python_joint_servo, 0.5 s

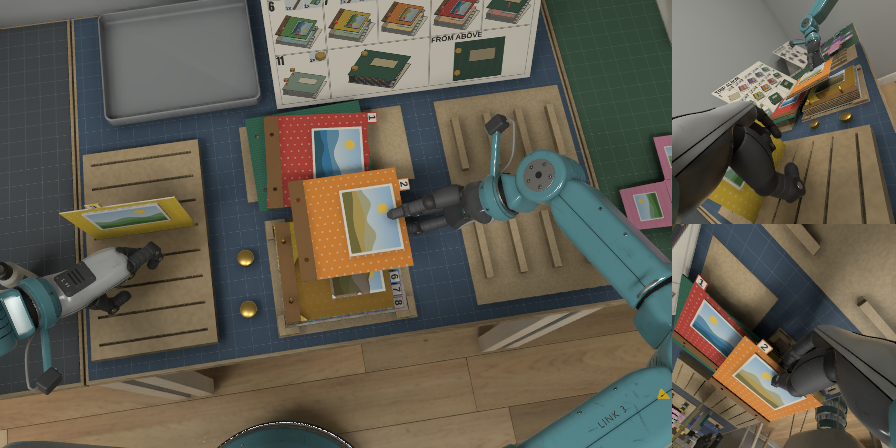R joints 95 75 -100 96 136 -62 91, 479 -271 74, 1 99 -11, 2 -11 -99, 0, tips 15 41 124, 21 54 125, 2 54 125. L joints 96 63 -100 136 49 -28 39, 432 93 81, 12 -32 -94, -57 75 -33, 27, tips 16 -18 107, 16 -77 107, 6 -43 74. Torso joints 208. Base. Camera 199 -143 979, 29 -4 -95, -14 -99 0
right.servo_j([1.658, 1.306, -1.746, 1.670, 2.372, -1.075, 1.585])
right.gripper.move(0.000)
right.move_thumb(0.015, 0.041, 0.124)
right.move_index(0.021, 0.054, 0.125)
right.move_middle(0.002, 0.054, 0.125)
left.servo_j([1.671, 1.107, -1.740, 2.367, 0.855, -0.494, 0.685])
left.gripper.move(0.027)
left.move_thumb(0.016, -0.018, 0.107)
left.move_index(0.016, -0.077, 0.107)
left.move_middle(0.006, -0.043, 0.074)
torso.move(0.208)
base.move(0.000, 0.000, 0.000)

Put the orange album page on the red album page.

right.servo_j([1.643, 1.170, -1.711, 1.474, 2.400, -1.114, 1.565])
right.move_thumb(0.022, 0.082, 0.099)
right.move_index(0.019, 0.024, 0.107)
right.move_middle(0.005, 0.039, 0.116)
left.servo_j([1.672, 1.107, -1.740, 2.368, 0.857, -0.495, 0.685])
left.move_thumb(0.016, -0.017, 0.107)
left.move_index(0.016, -0.077, 0.108)
